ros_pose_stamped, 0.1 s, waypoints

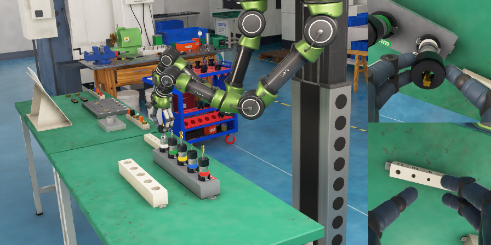R 424 -475 201, 0 0 -100, -34 94 0, 26, tips 0 -22 145, 12 21 147, -12 21 146. L 534 -236 163, 0 0 -100, 34 -94 0, 32, tips 0 25 145, 12 -24 146, -12 -24 147. Base. Camera 1300 1588 781, -41 -86 -29, -89 45 -6
right_pose: {position: {x: 0.4243, y: -0.4752, z: 0.2013}, orientation: {x: -0.172, y: 0.985, z: 0.000, w: 0.002}}
right_gripper: {position: 0.0264}
right_thumb: {thumb_x: 0.0000, thumb_y: -0.0224, thumb_z: 0.1454}
right_index: {index_x: 0.0115, index_y: 0.0209, index_z: 0.1466}
right_middle: {middle_x: -0.0115, middle_y: 0.0214, middle_z: 0.1462}
left_pose: {position: {x: 0.5335, y: -0.2364, z: 0.1634}, orientation: {x: -0.985, y: -0.173, z: -0.002, w: 0.001}}
left_gripper: {position: 0.0316}
left_thumb: {thumb_x: 0.0000, thumb_y: 0.0246, thumb_z: 0.1449}
left_index: {index_x: 0.0115, index_y: -0.0239, index_z: 0.1463}
left_middle: {middle_x: -0.0115, middle_y: -0.0244, middle_z: 0.1466}
base: {forward: 0.0000, left: 0.0000, turn_left: 0.000}

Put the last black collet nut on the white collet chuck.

right_pose: {position: {x: 0.4242, y: -0.4748, z: 0.2016}, orientation: {x: -0.171, y: 0.985, z: 0.003, w: 0.000}}
right_gripper: {position: 0.0258}
right_index: {index_x: 0.0115, index_y: 0.0210, index_z: 0.1466}
right_middle: {middle_x: -0.0115, middle_y: 0.0217, middle_z: 0.1471}
left_pose: {position: {x: 0.5337, y: -0.2367, z: 0.1418}, orientation: {x: -0.985, y: -0.170, z: 0.001, w: 0.000}}
left_gripper: {position: 0.0175}
left_thumb: {thumb_x: 0.0000, thumb_y: 0.0150, thumb_z: 0.1416}
left_index: {index_x: 0.0115, index_y: -0.0159, index_z: 0.1443}
left_middle: {middle_x: -0.0115, middle_y: -0.0153, middle_z: 0.1444}
base: {forward: -0.0001, left: 0.0004, turn_left: 0.000}
